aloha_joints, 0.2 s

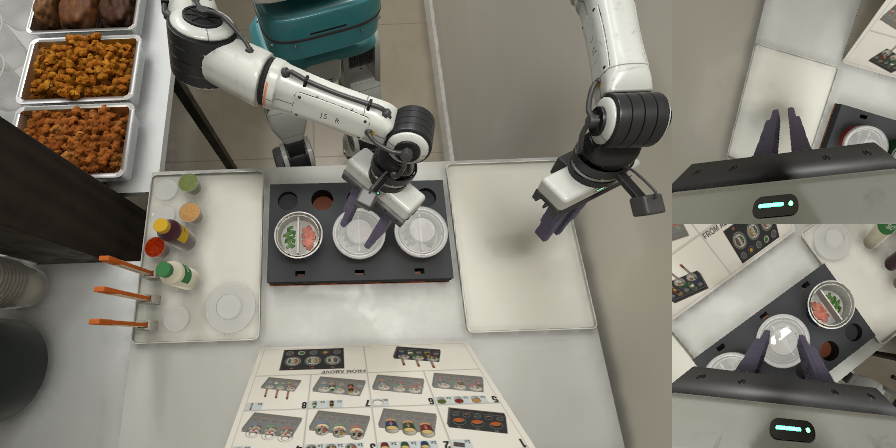R joints 104 2 -111 61 95 -89 118, 580 -75 114, 17 -30 -94, -87 -49 0, 52. L joints 106 18 -112 42 -75 77 -149, 694 240 167, 26 4 -97, 15 -99 0, 16. Torso joints 358. Camera 762 -165 807, -29 7 -96, 30 95 -2
[1.850, 0.316, -1.955, 0.734, -1.310, 1.349, -2.606, 0.13, 1.822, 0.027, -1.933, 1.071, 1.655, -1.554, 2.055, 0.40, 0.358]

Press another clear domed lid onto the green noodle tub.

[1.850, 0.316, -1.955, 0.734, -1.310, 1.349, -2.606, 0.13, 1.822, 0.029, -1.934, 1.075, 1.654, -1.552, 2.057, 0.51, 0.358]
